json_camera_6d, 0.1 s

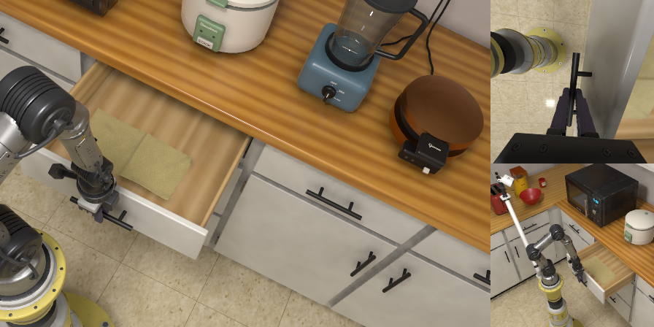R -314 110 1158, -17 44 88, 40 -79 47, 12. Camera 1871, 23 -50 -84
{"arm": {"position": [-0.314, 0.110, 1.158], "rotation": [-0.899, -0.436, 0.042, 0.404, -0.786, 0.467], "gripper": 0.012}}

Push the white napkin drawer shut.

{"arm": {"position": [-0.296, 0.075, 1.184], "rotation": [-0.900, -0.434, 0.050, 0.415, -0.815, 0.405], "gripper": 0.008}}
